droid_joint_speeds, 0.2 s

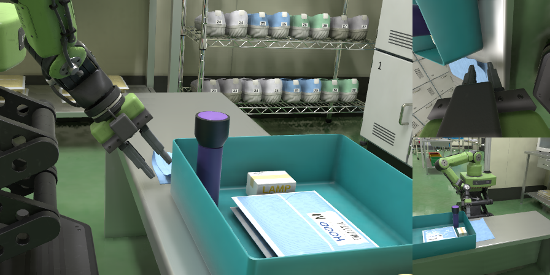R joints 68 91 26 129 -19 -58 2, 355 -145 41, 64 -10 -76, -77 -4 -64, 28. Torso joints 6. Camera 174 -1013 400, 28 90 -33, 96 -27 7

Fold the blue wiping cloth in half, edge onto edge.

[0.01, 0.01, -0.01, -0.01, -0.01, 0.01, -0.02, 0.70, 0.000]
